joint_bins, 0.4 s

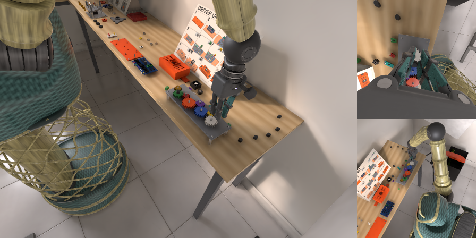R joints 159 21 -30 123 -13 -30 73, 508 -545 137, 0 -1 -100, -99 13 0, 15. Torso joints 563. Base. Camera 128 -789 568, 42 50 -75, 81 -58 7

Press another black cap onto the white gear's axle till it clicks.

126 128 128 129 128 131 128 1 128 128 128 128
